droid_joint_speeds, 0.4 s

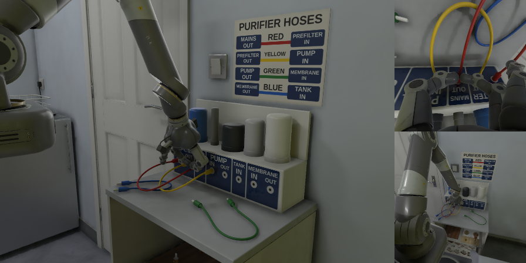R joints -21 42 -21 124 -63 -27 -12, 590 67 71, 37 19 -91, -19 97 12, 1, tips 0 -15 157, 30 107 170, 0 9 158, -30 105 172. Torso joints 830. Camera 40 -728 394, 57 79 -21, 81 -59 0

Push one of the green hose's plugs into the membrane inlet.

[0.43, -0.06, -0.23, -0.10, -0.88, -0.69, -0.12, 0.88, 0.000, -0.005, 0.001, 0.000, 0.023, -0.019, 0.000, 0.008, 0.001, 0.000, 0.028, -0.021, 0.000]
